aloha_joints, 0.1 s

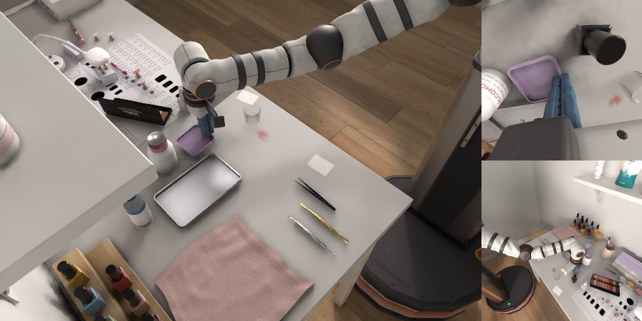R joints 41 35 50 26 -96 64, 450 -483 769, 0 0 -100, -100 -7 0, 2. Torso joints 701. Camera 772 58 1477, -36 -47 -81, -73 68 -7
[0.714, 0.619, 0.880, 0.456, -1.681, 1.117, 0.02, 0.701]

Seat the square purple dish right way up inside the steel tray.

[0.697, 0.623, 0.946, 0.470, -1.727, 1.146, 0.00, 0.701]
